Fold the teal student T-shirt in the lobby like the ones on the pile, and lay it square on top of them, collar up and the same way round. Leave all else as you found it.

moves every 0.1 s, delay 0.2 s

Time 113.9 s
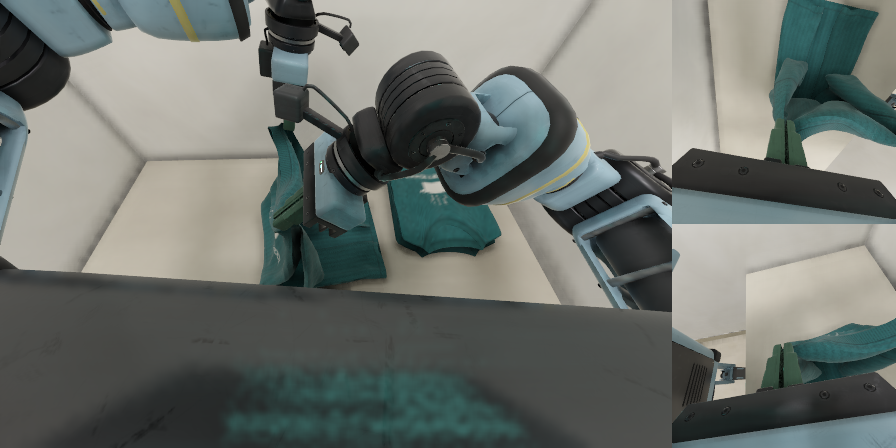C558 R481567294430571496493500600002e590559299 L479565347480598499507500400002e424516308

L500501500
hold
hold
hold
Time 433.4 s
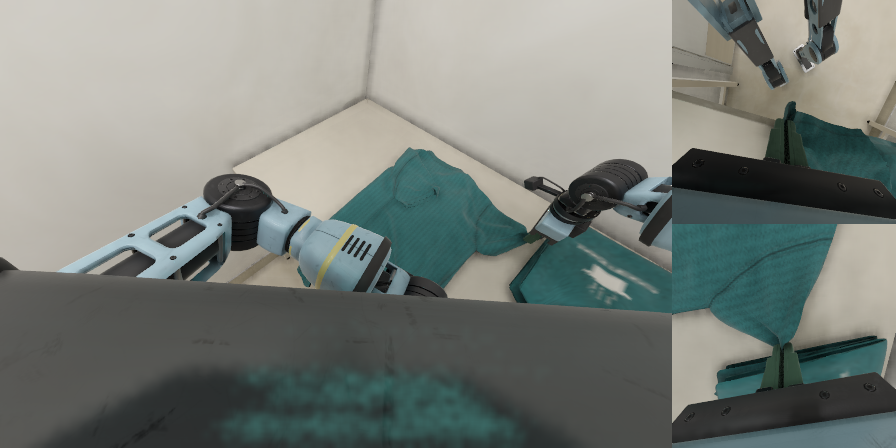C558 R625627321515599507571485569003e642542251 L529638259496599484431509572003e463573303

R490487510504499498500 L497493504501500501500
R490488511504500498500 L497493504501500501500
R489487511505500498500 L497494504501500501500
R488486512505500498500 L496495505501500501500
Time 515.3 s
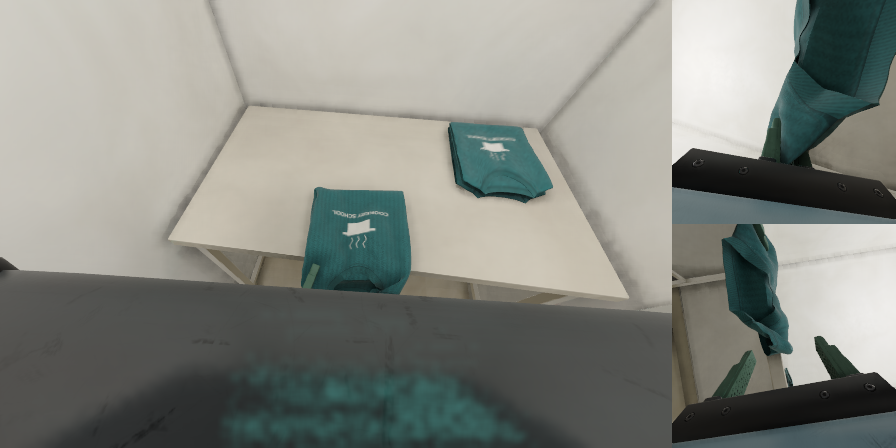C558 R541643277471484595498401483082e599605181 L489642307537471588503595530009e406612262

hold
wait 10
R501502501502500500505
R501504502505501500500
R501505502507502500500
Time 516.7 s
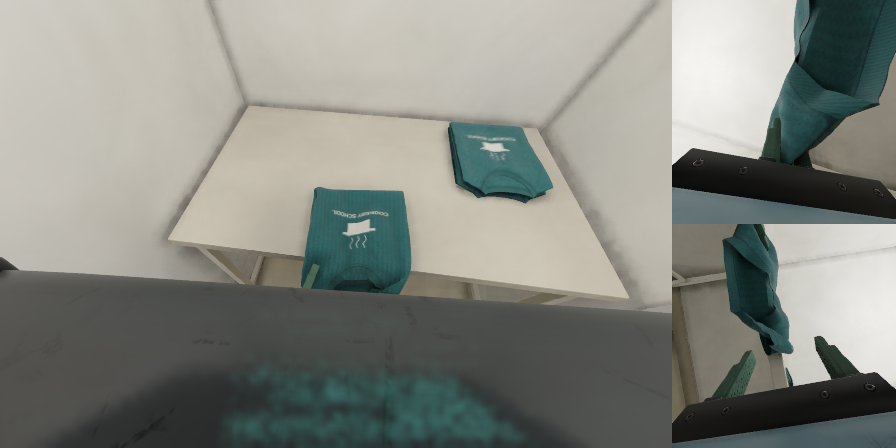C558 R541644278472483594498402482087e599606181 L489642307537471588503595530009e406612262

R501507502507502500504e496510514
R501507503508502500500e499511520
R502507503509502500504e497512521
R502508503510502500500e493512519
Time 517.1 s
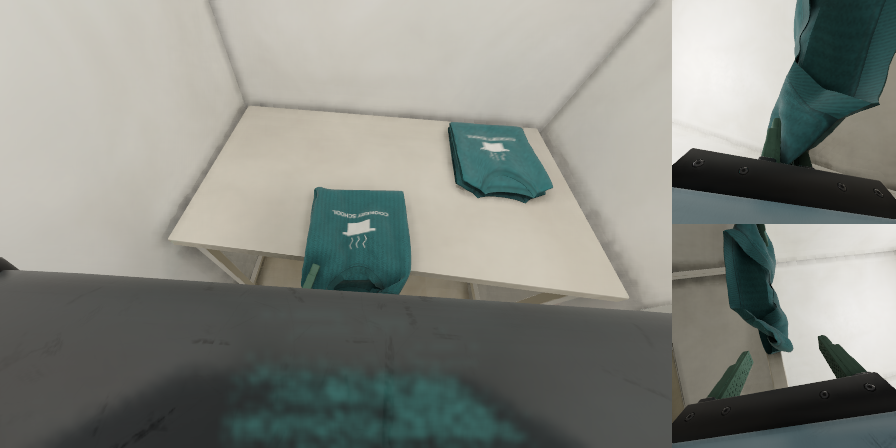C558 R542646279474472593497404471091e597610188 L489642307537471588503595530009e406612262

R502509503509502500503e491512519
R502508503509502500500e491510519
R502507502508502500500e491509518
R501506502506502500500e492508515
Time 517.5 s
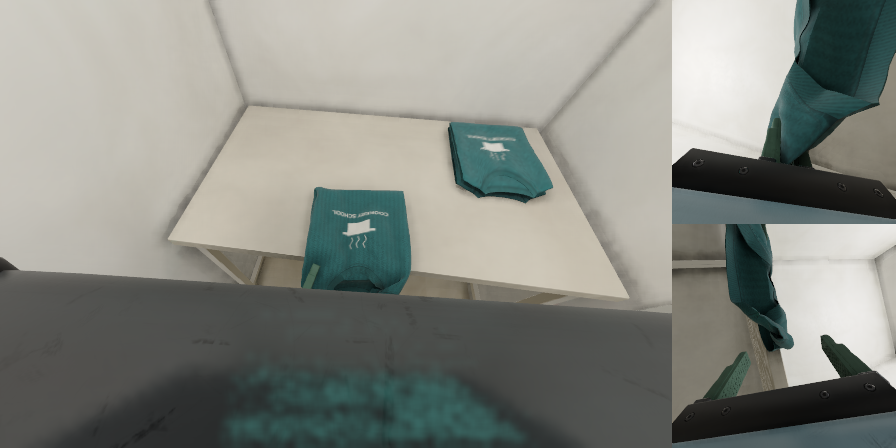C558 R543650280477459588496410457098e594615196 L489642307537471588503595530009e406612262

R501505502505502500500e494506513
R500501504e498504511
R499497507501500499505e503501508
R498496508
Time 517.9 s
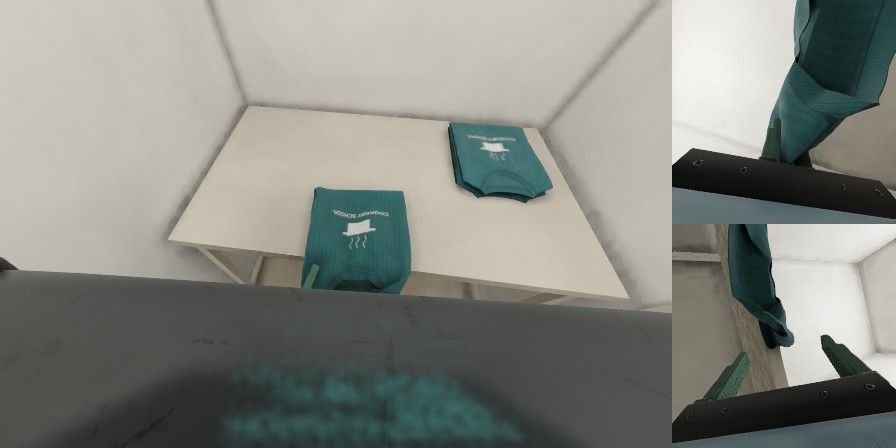C558 R543652281479452585495413451098e591618202 L489642307537471588503595530009e406612262

R498495509
R497493511500500500497
R497493512
R497493513
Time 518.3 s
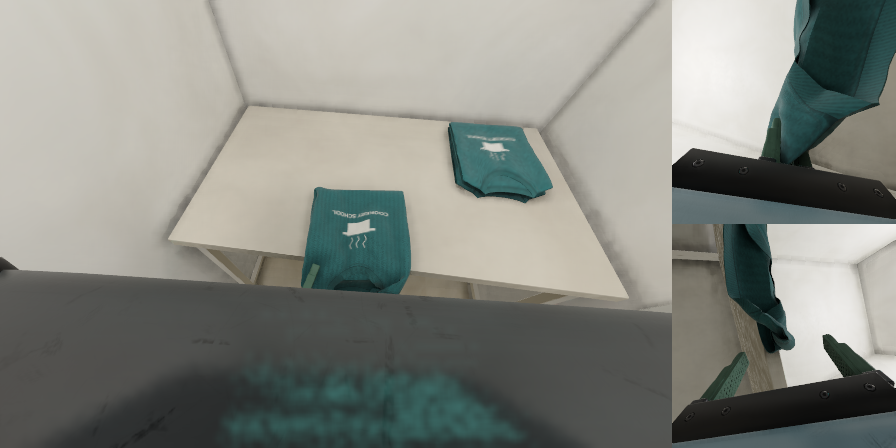C558 R542650285479452585495413450100e592618204 L489642307537471588503595530009e406612262

R497494513
R497493512
R497493512
R497494512
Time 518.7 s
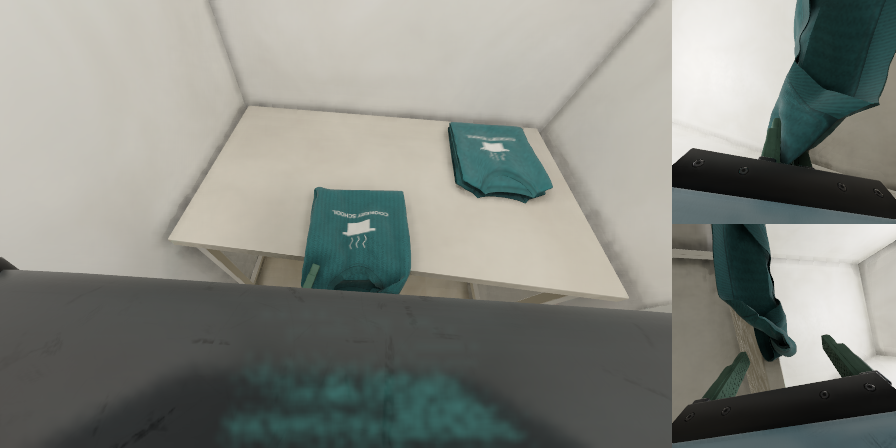C558 R540646291479452585495413450100e592618206 L489642307537471588503595530009e406612262

R497494511
R498495509
R498496507
hold
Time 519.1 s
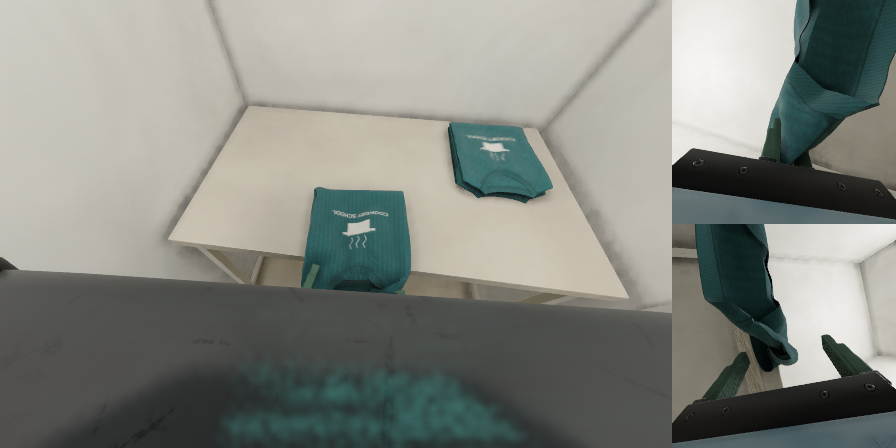C558 R539644295479452585495413450100e592619208 L489642307537471588503595530009e406612262

hold
hold
R500499500
R500496501
R500495501
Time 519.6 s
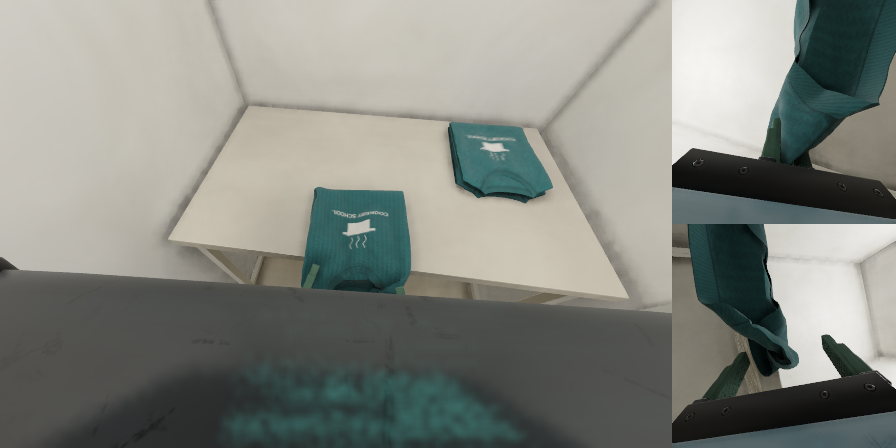C558 R539643296479452585495413450100e592619208 L489642307537471588503595530009e406612262

R501495500
R501495500499500501500
R500494501
R499495501499500500503
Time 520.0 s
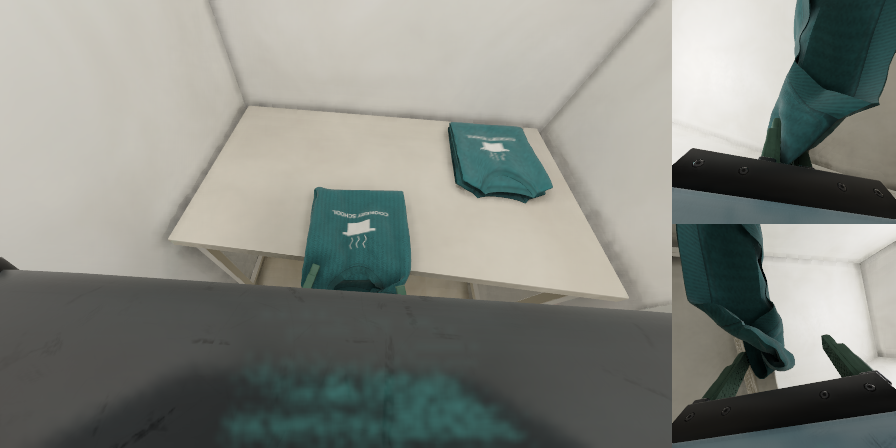C558 R539641297479453586495413451100e593618207 L489642307537471588503595530009e406612262

R500495501498500500500
R501495501497500500495
R500495501497500500500
R500495501497500500500
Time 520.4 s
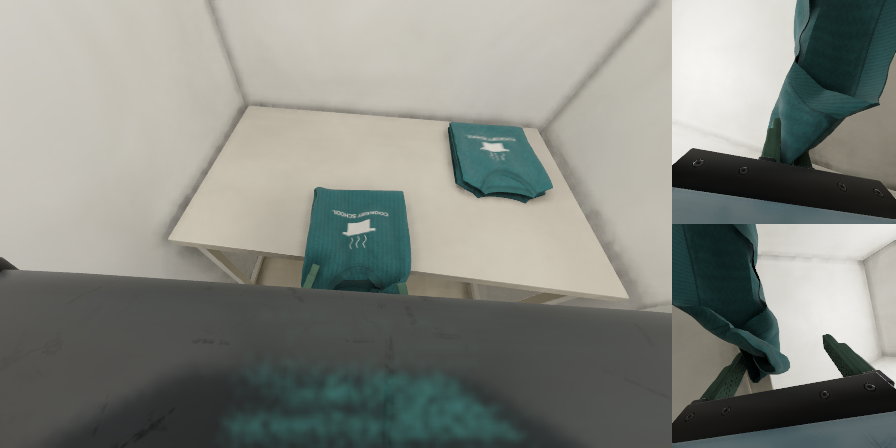C558 R539638297479455587495412454099e595617206 L489642307537471588503595530009e406612262

R501496502496500501486
R501499504494500501500
R500501505494500500481
R500503504496500500500
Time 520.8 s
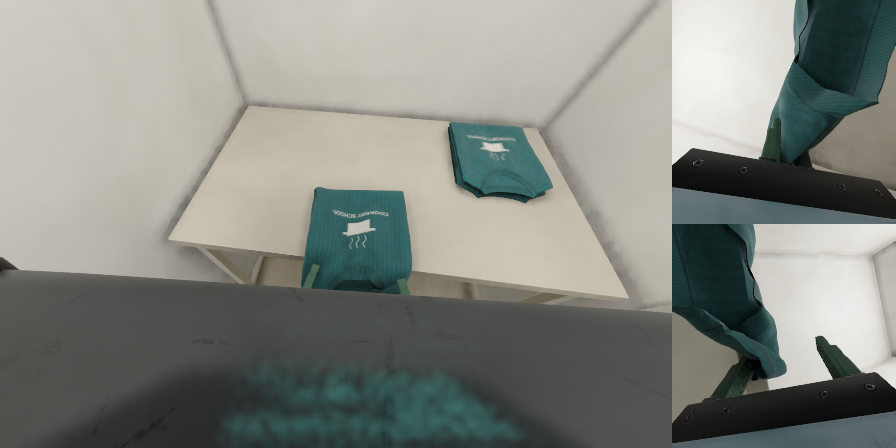C558 R539637298479461590496409460084e597616203 L489642307537471588503595530009e406612262

R500505504497500501477
R500506504496500501500
R500506504495500500500
R500506503494500500484
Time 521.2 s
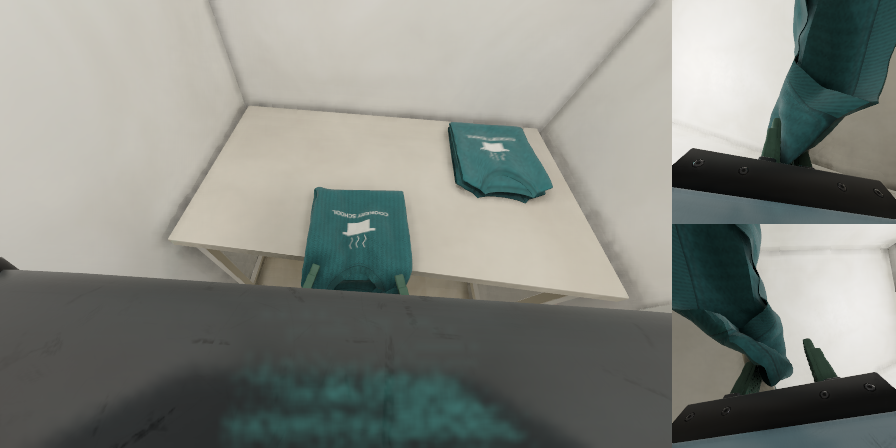C558 R539639300480467592497406465048e597616203 L489642307537471588503595530009e406612262

R501506503495500500500
R501506503496500501486
R501506503
R500505502
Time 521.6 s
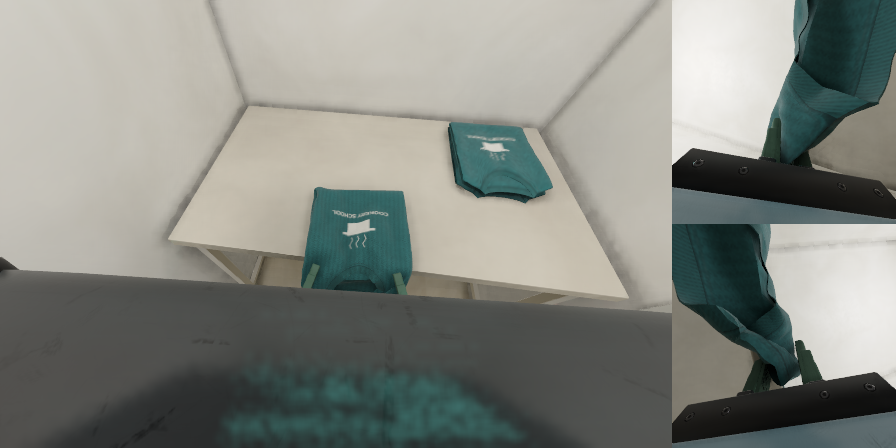C558 R540642302480474594497404473020e597616202 L489642307537471588503595530009e406612262

hold
hold
R500500500500500499490
hold
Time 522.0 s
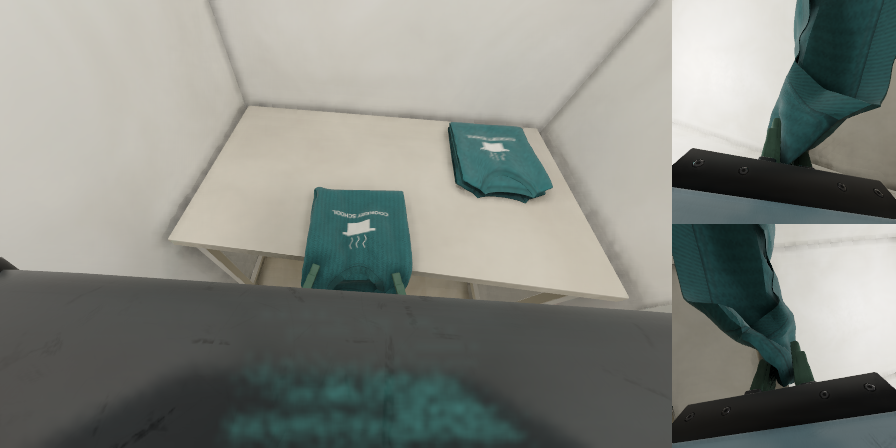C558 R540643302480474594498404473020e596616203 L489642307537471588503595530009e406612262

R501500500500500500500
R500500500500500500495
R500500500500500500495
hold
